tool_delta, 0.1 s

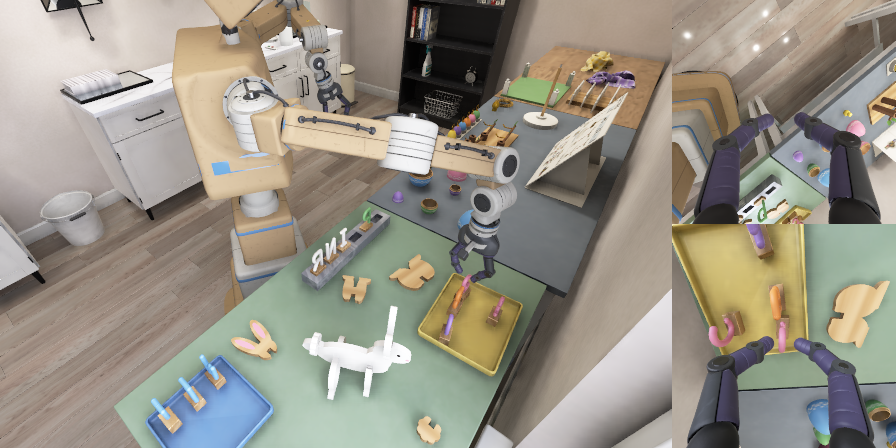R 309 674 568, 0 100 0, -69 0 72, 23, tips 0 -20 146, 0 20 147. L 4 589 1259, 33 94 9, 89 -35 29, 23, tips 0 20 146, 0 -20 147. Base. Camera 1547, -2 66 75, 100 2 0

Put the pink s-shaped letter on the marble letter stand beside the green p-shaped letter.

R501499516500500499499t500499500i500500500 L500500500500500500501t500500500i500500500 B500500500
